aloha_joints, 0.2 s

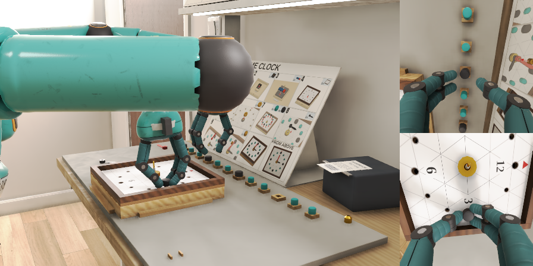R joints 105 54 -70 119 85 -90 89, 434 -80 60, 7 0 -100, 100 -1 7, 9, tips 0 -13 145, 12 13 146, -12 13 146. L joints 119 36 -93 49 -72 85 36, 646 110 55, -7 0 -100, 100 -1 -7, 30, tips 0 24 146, 12 -23 146, -12 -23 146. Torso joints 380. Base. Camera 121 -825 337, 46 86 -22, 88 -47 -1
[2.071, 0.634, -1.615, 0.857, -1.257, 1.477, 0.626, 0.24, 0.000, 0.024, 0.146, 0.012, -0.023, 0.146, -0.012, -0.023, 0.146, 1.825, 0.950, -1.223, 2.085, 1.485, -1.570, 1.549, 0.07, 0.000, -0.013, 0.145, 0.012, 0.013, 0.146, -0.012, 0.013, 0.146, 0.380, 0.000, 0.000, 0.000]

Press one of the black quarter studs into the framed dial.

[2.071, 0.634, -1.615, 0.857, -1.257, 1.477, 0.626, 0.24, 0.000, 0.024, 0.146, 0.012, -0.023, 0.146, -0.012, -0.023, 0.146, 1.829, 0.951, -1.220, 2.086, 1.490, -1.572, 1.549, 0.00, 0.000, -0.007, 0.142, 0.012, 0.007, 0.144, -0.012, 0.008, 0.144, 0.380, 0.000, 0.000, 0.000]
